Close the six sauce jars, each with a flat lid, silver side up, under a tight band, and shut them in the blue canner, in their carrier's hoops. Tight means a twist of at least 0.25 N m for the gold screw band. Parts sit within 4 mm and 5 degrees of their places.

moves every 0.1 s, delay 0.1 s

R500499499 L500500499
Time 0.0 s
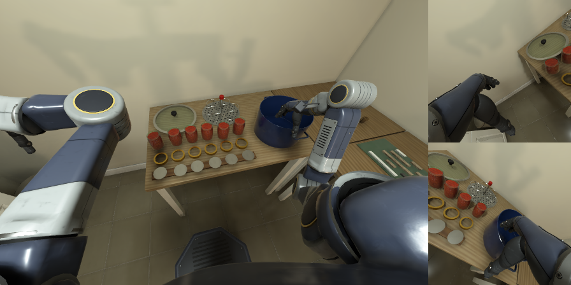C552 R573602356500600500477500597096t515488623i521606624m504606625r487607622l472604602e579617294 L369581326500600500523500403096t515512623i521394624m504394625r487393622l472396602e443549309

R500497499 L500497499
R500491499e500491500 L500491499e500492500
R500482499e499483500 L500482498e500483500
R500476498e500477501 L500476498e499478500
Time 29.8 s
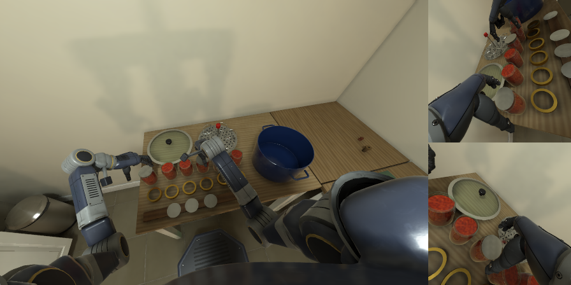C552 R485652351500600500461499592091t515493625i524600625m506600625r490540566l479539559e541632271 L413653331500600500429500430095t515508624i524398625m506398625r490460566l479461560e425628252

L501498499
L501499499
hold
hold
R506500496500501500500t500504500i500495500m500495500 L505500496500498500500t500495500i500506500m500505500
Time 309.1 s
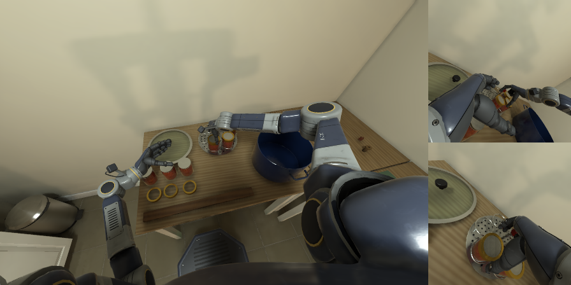C552 R500653384500600500467500594088t515495624i524598626m506598626r490540566l479539560e576571328 L453626339596507526526500404096t515512623i521394624m504394625r488393621l472397603e448633233

R499514500e494505501
R500510500e496506500
R500506499
R500503498
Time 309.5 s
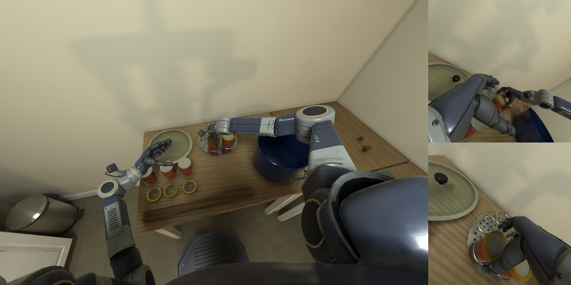C552 R500659385500600500467500594088t515495624i524598626m506598626r490540566l479539560e574574328 L453626339596507526526500404096t515512623i521394624m504394625r488393621l472397603e448633233

hold
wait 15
Rt500505500i500496500m500496500
Rt500512500i500489500m500489500
Rt500512500i500489500m500489500
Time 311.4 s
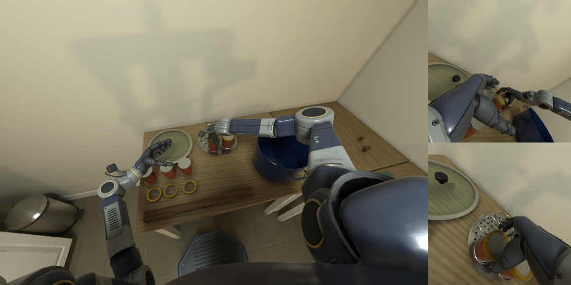C552 R500659384500600500467500594086t515497624i524597626m506597626r490540566l479539560e574575328 L453626339596507526526500404096t515512623i521394624m504394625r488393621l472397603e448633233

Rt500511500i500490500m500489500
Rt500499500i500489500m500489500
Rt500508500i499498500m500497499r500500499l500500499
Rt501523498i499494499m500493498r500500497l500500497
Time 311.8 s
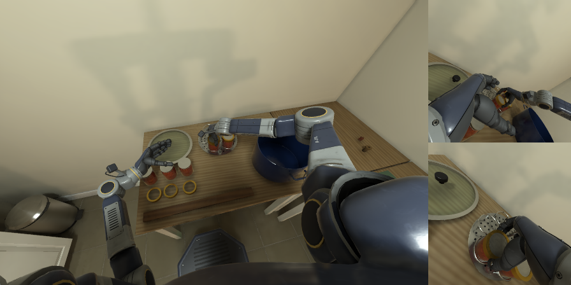C552 R500659384500600500467500594066t515504624i524586626m506586626r490540566l479539560e574575328 L453626339596507526526500404096t515512623i521394624m504394625r488393621l472397603e448633233

Rt502539494i499490499m500489497
Rt502537494i499485499m500485497r500500497l501500497
Rt502537493i498481498m500480496r500500497l501501498
Ri498480498r500500497l501501498
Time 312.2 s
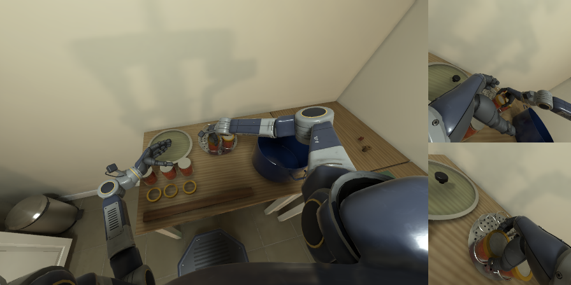C552 R500659384500600500467500594064t515508624i524587625m506587625r490540563l479539557e574575328 L453626339596507526526500404096t515512623i521394624m504394625r488393621l472397603e448633233

Rr500500497l500500498
Rr500500497l500500498
R500496499
R500491499i498481498r500501497l500501498
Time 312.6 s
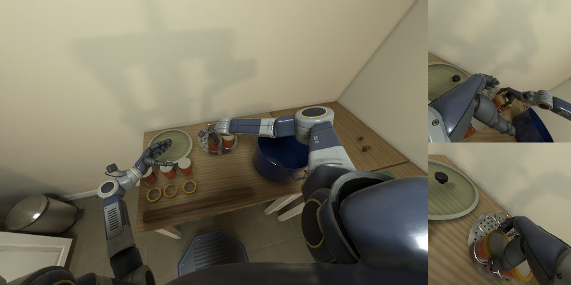C552 R500659384500600500467500594063t515508624i524586625m506587625r490540559l479540554e574575327 L453626339596507526526500404096t515512623i521394624m504394625r488393621l472397603e448633233

R500484499
R500478499
R500473499r500501499l500501499e503484502
R499475499e502483502
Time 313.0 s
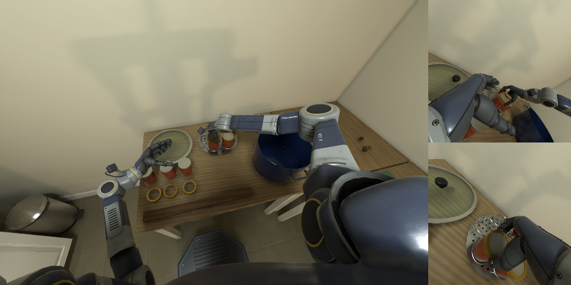C552 R500653384500600500467500594063t515508624i524586625m506587625r490541557l479541552e575572327 L453626339596507526526500404096t515512623i521394624m504394625r488393621l472397603e448633233

R499485499
R499494499r499501499
hold
hold
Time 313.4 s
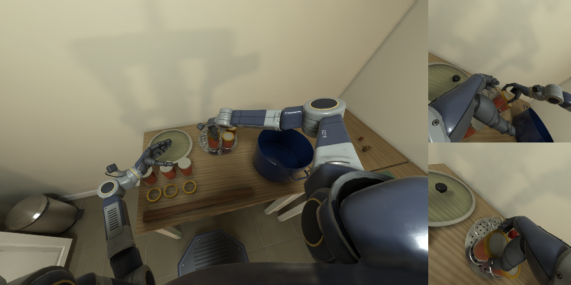C552 R500648384500600500467500594063t515508624i524586625m506587625r490542556l478542551e576567328 L453626339596507526526500404096t515512623i521394624m504394625r488393621l472397603e448633233

hold
hold
hold
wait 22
R500496497500496500500
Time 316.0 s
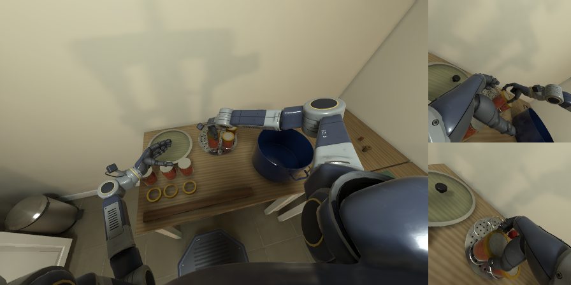C552 R500648384500600500467500594063t515508624i524586625m506587625r490542556l478542551e576567328 L453626339596507526526500404096t515512623i521394624m504394625r488393621l472397603e448633233

R500495495500490500500
R501492493500481500500
R501490490500474500500e509484498
R501489490500472500500e508482498
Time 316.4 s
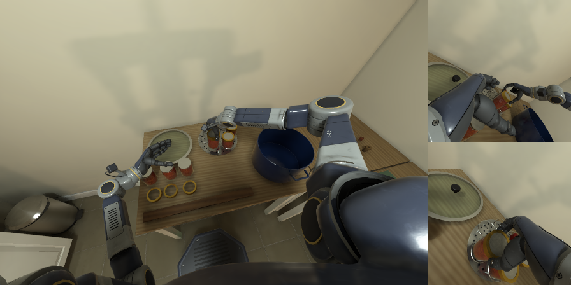C552 R500646382500600500448501585063t515508624i524586625m506587625r490542556l478542551e579566327 L453626339596507526526500404096t515512623i521394624m504394625r488393621l472397603e448633233

R501489491500472500500e509494496
R500489492500472501500e511511494
R499489491500471501500e509517494
R500489489500468500500e505520495
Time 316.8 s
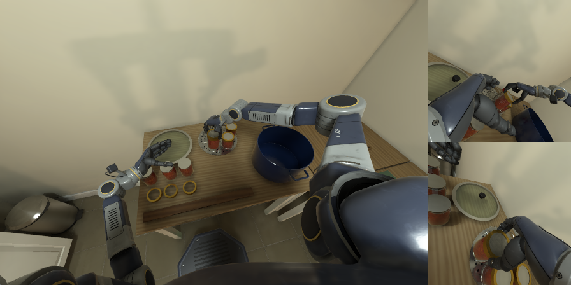C552 R500642379500600500417500556063t515508624i524586625m506587625r490542556l478542551e583563325 L453626339596507526526500404096t515512623i521394624m504394625r488393621l472397603e448633233

R499487489501466500500e498521498
R499487488500462500500e490517502
R499484486500455500500e478511509
R499482484500449500500e469503513 L502500500
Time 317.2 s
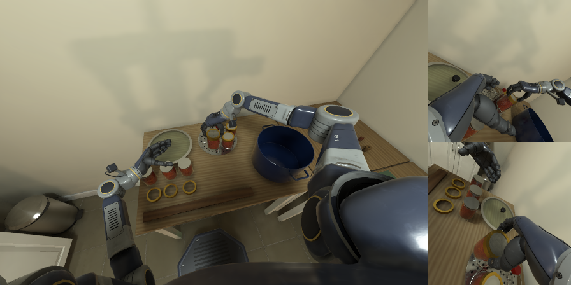C552 R500636374500600500400500494063t515508624i524586625m506587625r490542556l478542551e580572325 L453626339596507526526500404096t515512623i521394624m504394625r488393621l472397603e448633233

R499482483500447500500e460496516 L506502503
R499482483500448500500e456489516 L513504507500501500500
R500482483500450499500e454487514 L521506512
R501483484500454499500e457487510 L530508516500501500500
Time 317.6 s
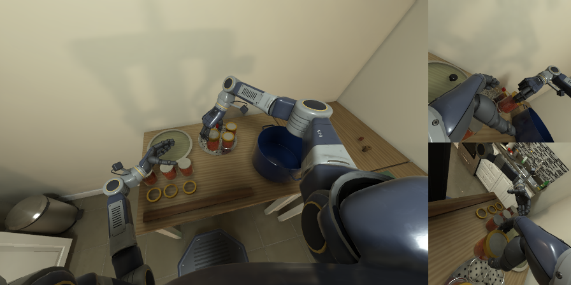C552 R500630368499600500427499432063t515508624i524586625m506587625r490542556l478542551e568570330 L457627342596507525525500403096t515512623i521394624m504394625r488393621l472397603e448633233

R501485485500460499500e463488507 L539509521500501500500
R501488487500467498500e468490505 L544510523500501500500
R500490490500473498500e475493501 L548511523500501500500
R500492493500480499500e482493500 L548509520500501500500
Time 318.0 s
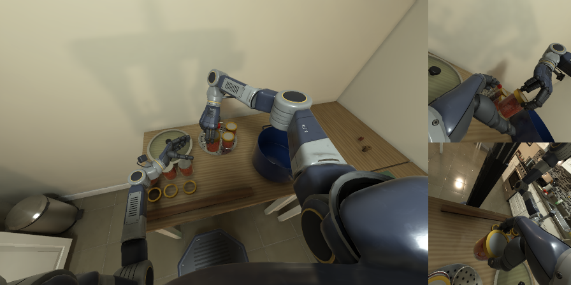C552 R500625362499600500475500403063t515508624i524586625m506587625r490542556l478542551e554565333 L475632352597507523523500403096t515512623i521394624m504394625r488393621l472397603e446633237

R500494494500487499500 L545507515
R501496496500493499500 L540504511
L536503508
L530502506
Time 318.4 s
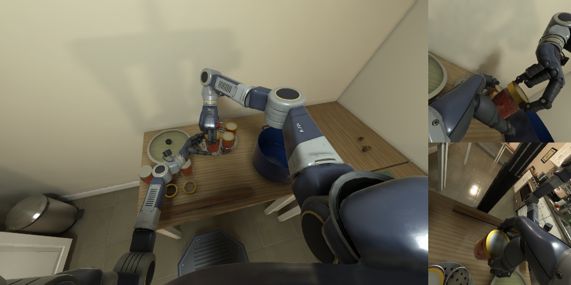C553 R500623361500600500492500400063t515508624i524586625m506587625r490542556l478542551e549563333 L494635358597507522522500402096t515512623i521394624m504394625r488393621l472397603e445633243

R500498498 L523502505
L517501503
L510500501
L505499500
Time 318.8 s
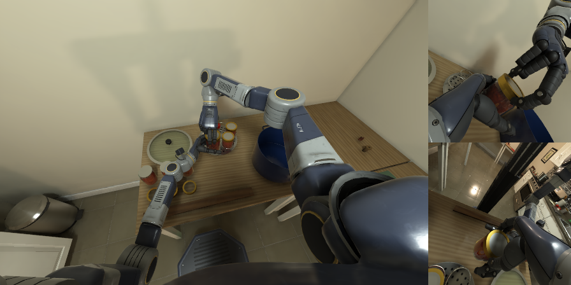C553 R500623361500600500492500400063t515508624i524586625m506587625r490542556l478542551e549563333 L503636361597507522522500403096t515512623i521394624m504394625r488393621l472397603e446632246

L503499499
hold
hold
hold
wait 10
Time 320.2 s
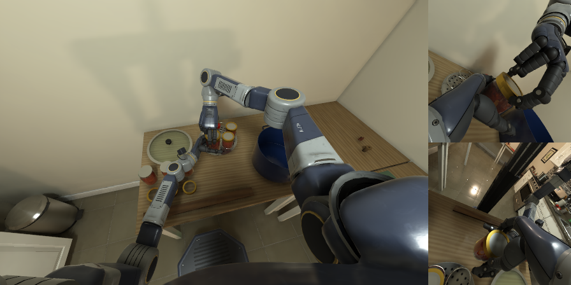C553 R500623361500600500492500400063t515508624i524586625m506587625r490542556l478542551e549563333 L505636361597507523523500403096t515512623i521394624m504394625r488393621l472397603e446632247

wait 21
L499499499t500490502i500510502m500505500r500505500l500504502
hold
Lt500491501i500509501m500505500r500505500l500505502
Rt501536493r500501500 Lt500495500i500505500m500505500r500505500l499505502
Lt500497500i500504500m500505500r500505500l499501501
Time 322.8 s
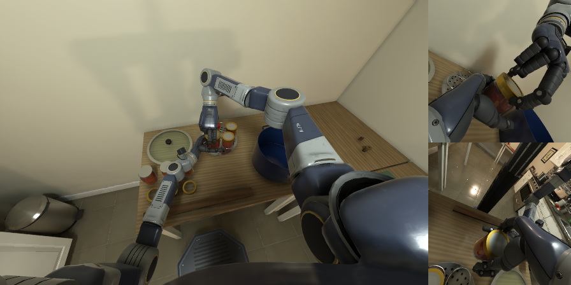C553 R500623361500600499492499400063t515508624i524586625m506587625r490542556l478542551e549563333 L504636361597507523523500403085t516502625i521405626m504399625r488399621l473405607e446632247

Lt499496500i500505500m500505500r500505500
Lt499496500i500505500m500505500r500505500
R500498498501499500500 Lt500496500i500504500m500505500r500505500
Lt500496500i500505500m500505500r500505500
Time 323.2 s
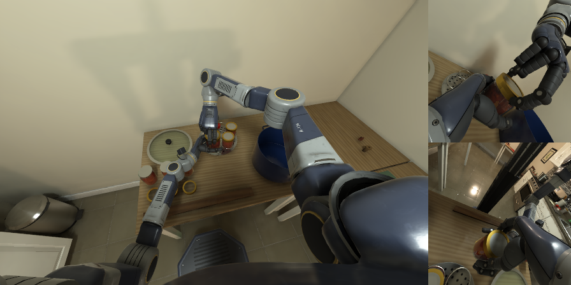C553 R500623360500600499492499400063t514508624i524586625m506587625r490543556l478542551e549563333 L504636361597507522523500403074t515497625i521411625m504406625r488406621l472406607e446632247

Lt500496500i500505500m500505500r500505500
Lt500496500i500505500m500505500r500505500
Lt500496500i500505500m500505500r500505500
Lt500496500i500499500m500505500r500505500
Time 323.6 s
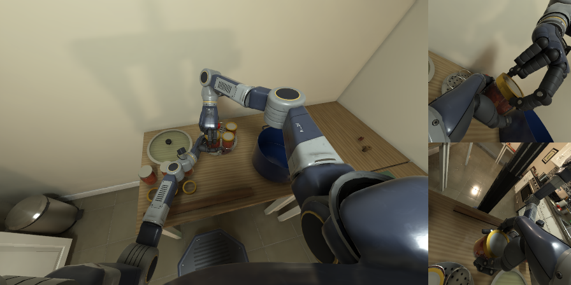C553 R500623360500600500493500400063t514508624i524586625m506587625r490543556l478542551e549563333 L504636361597507523523500403062t515492625i521417625m504413625r488413621l472406607e446632247

Lt500496500i500499500m500505500r500505500
Lt500496500m500505500r500505500
Lt500496500m500505500r499500500
Lt500496500m500505500
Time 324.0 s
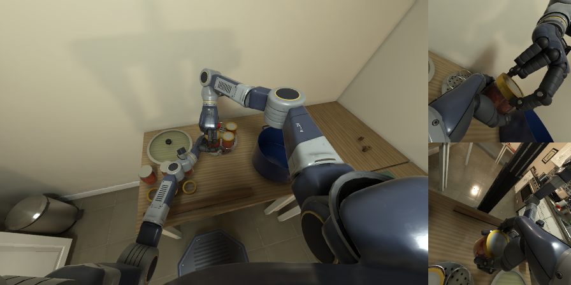C553 R500623360500600500493500400063t515508624i524586625m506587625r490543556l478542551e549563333 L504636361597507522523500403057t515489625i521416625m504418625r488416621l472406607e446632247

R500498499501502501500 Li500503500m500501500r500501500l500501500
R500498499501512501500 Lt501487498i500508499m500502499r501503500l500502501
R500498498500523500500 Lt502478496i500512499m500505498r501504500l500502501
R500498498500534500500e533504497 L500499499t501477496i500511499m500506498r500504500l500502501
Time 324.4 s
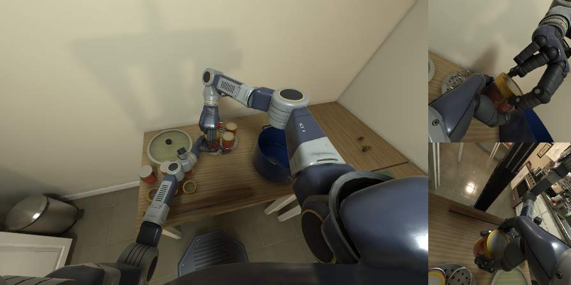C552 R500623360500600500481500402063t512508624i524586625m506587625r490543556l478542551e551564333 L504636361597507522522500403051t515485624i521418625m504420625r488417622l473407608e447632247

R501499499501542500500t507536493i498482499 Lt501478496i499513499m500508499r500505500
R501498499501546500500e548505490 L499499499500499500500i499513499r500505500
R501498499501546500500t515535494m498478496
R501498500501542500500t518535494e542502485 Li500512499m500502500r500504499
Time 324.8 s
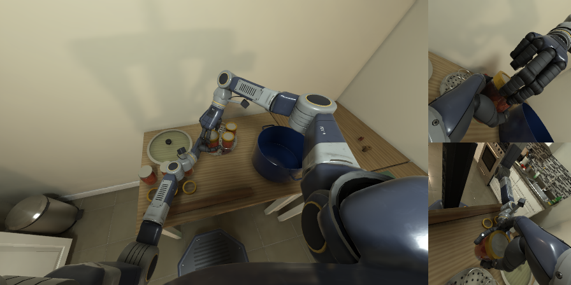C553 R499623360500600500429500430062t504510623i526586625m507588625r490543556l478542551e568566330 L505637361598507520520500402044t515482623i521421625m504426624r488422622l472406607e446632248

R501498499501535501500t520535494i495481498
R500498499501522500500
R500498500t521535493i495480498
hold
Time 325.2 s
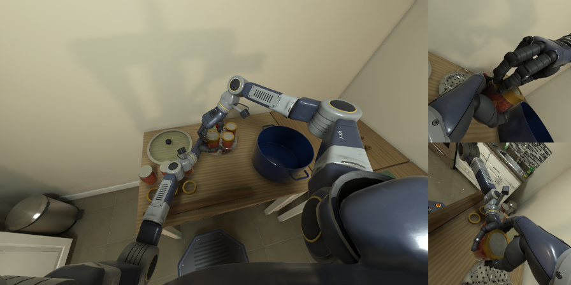C552 R499623360500600500408500462062t505510623i526586626m507587625r490543556l478542551e581567326 L505636361598507520520500402043t515482623i521422625m504426625r488423621l473406607e446632248

Rt523536493
Lt501484498i500507500r500502500l500503501
Rt523536492i494480498m498480496 Lt500495500i500502500m500501500r500501500l500501500
Lt501500500i500499500m500499500r500499500l500499500
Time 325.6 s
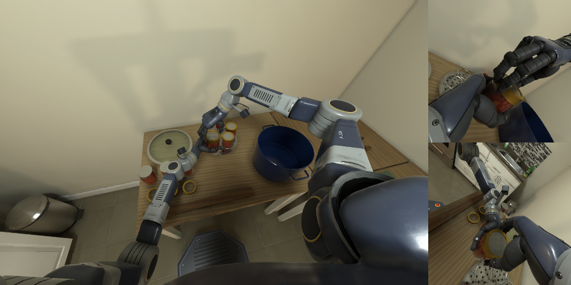C553 R499623360500600500408500462062t512508624i525586626m506586625r490543556l478542551e582567325 L505636360598507520520500402045t515484623i521422625m504426625r488423622l473406608e446632248

R500498497500503500500m499483497 Lt500499500i500498500m500498500r500498500l500497499
R500498497t505537492i498479498m501486497 Lt501499500i500496500m500497500r500497500l499495498
Rt499537493m502488498 Lt501499500i500495500m500496500r500496500
Rt496536493i500479498 Lt501508501i500488501m500485500r500489500l499492496
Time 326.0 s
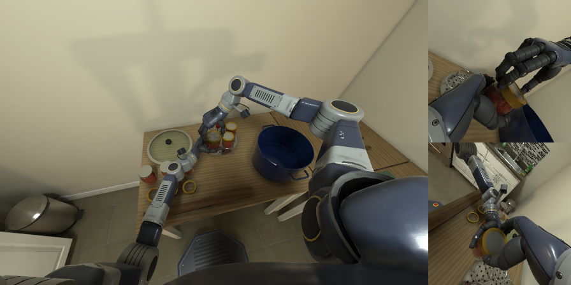C552 R499623361499600501407500464061t527508624i521587625m503582625r490543556l478542551e582567325 L504636361597507522522500402055t514490623i521418625m504422625r488418622l472403606e446632247

Rt495536493 Lt501518501i500481501m500477499r500478499l499493496
Rt494536493 Lt502524499i500482500m500475500r500477499
Lt502521495m500485500r500486499
Rt495536493i499479498m502486497 Lt501512496i500495499r500495500
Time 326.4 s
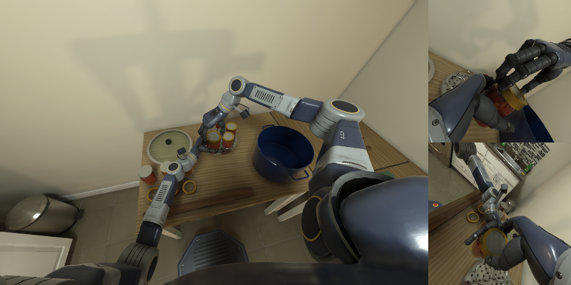C552 R499623360500600500407500464062t523508624i523587626m504583626r490543556l478542551e583567325 L504636361597507523523500403096t516511623i521398625m504397626r488395621l472398604e446632247

Lt499500500i500497499l500497498
Lt499495502
Rt498536493 Lt499494502
hold
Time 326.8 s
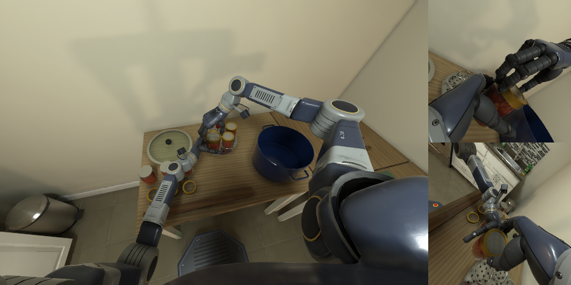C552 R499623360500600500407500465062t518508625i523587626m505584626r490543556l478542551e583567325 L504636361597507523523500403096t515515622i521395624m504394626r488393621l473399604e446632247

hold
hold
hold
Rt500536492m501484496
hold
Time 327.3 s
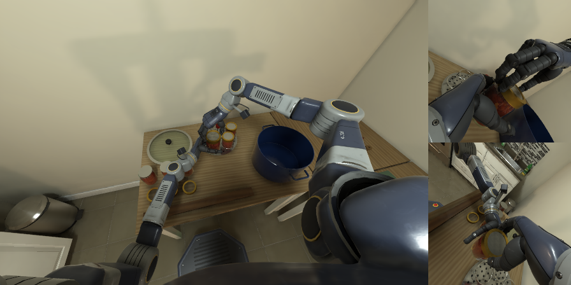C552 R499623360500600500406500465062t516508625i524587626m505585626r490543556l478542551e583567325 L504636361597507523523500403096t515512623i521394624m504394626r488393621l473399604e446632247

hold
hold
hold
hold
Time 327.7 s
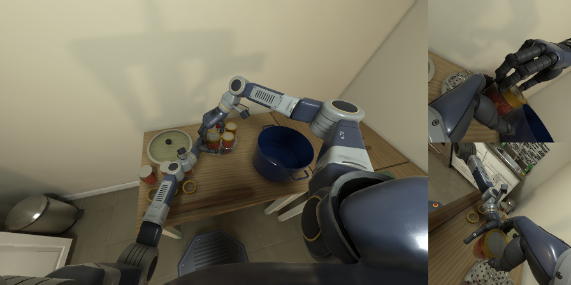C552 R499623360500600500407500465062t515508624i524587626m505585625r490543556l478542551e583567325 L504636361597507523523500403096t515512623i521394624m504394626r488393621l473399604e446632247

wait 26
L498499498
L494499497
L488499496
L479498494
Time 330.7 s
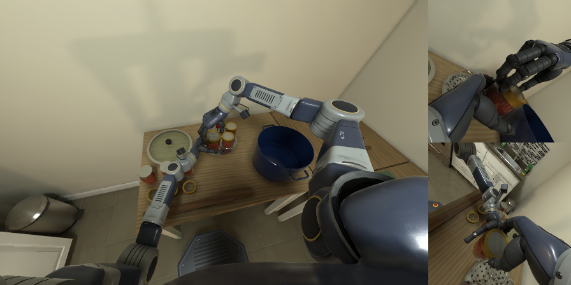C552 R499623360500600500407500465062t515508624i524587626m505585625r490543556l478542551e582567325 L503636361597507523523500403096t515512623i521394624m504394626r488393621l473398603e446632247

R499498499500501500500 L469498491
R499499501500505500500e501496500 L459497488
R500500503500510500500 L451495485
R500501508501519500500 L449492481
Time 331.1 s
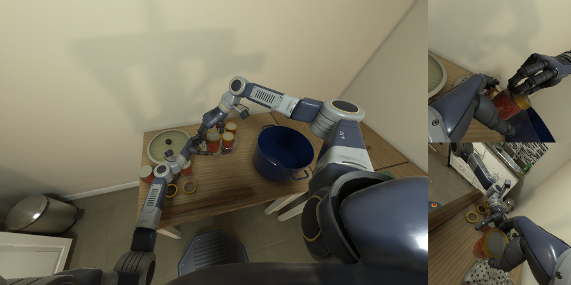C552 R499623361500600500405500468062t515508624i524587626m505585625r490543556l478542551e583566325 L490636358597507523523500403096t515512623i521394624m504394626r488393622l473397603e445633242

R500502513501528499500 L451490478500499500500
R501504517501537499500e511487495 L456488477
R501506520501543500500e508476497 L463488477501499500500
R501505519501540500500e498467502 L472491481
